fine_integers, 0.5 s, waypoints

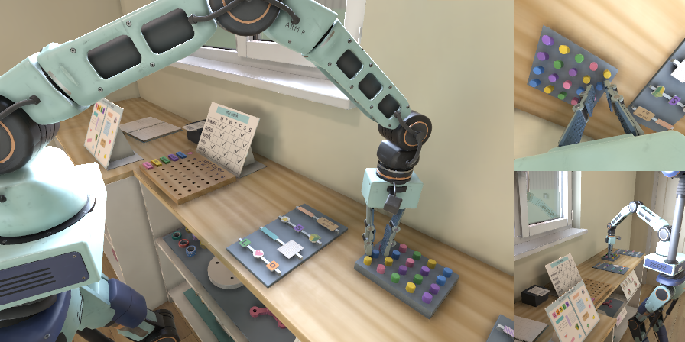R 638 -116 812, 1 0 -100, -89 46 -1, 24. Base. Camera 204 -481 1281, 33 82 -48, 92 -38 -2
63775,-11610,81236,-16215,26807,-42,2369,0,0,0

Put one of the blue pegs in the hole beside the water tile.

63775,-11610,80236,-16189,26812,26,2369,9,-4,1
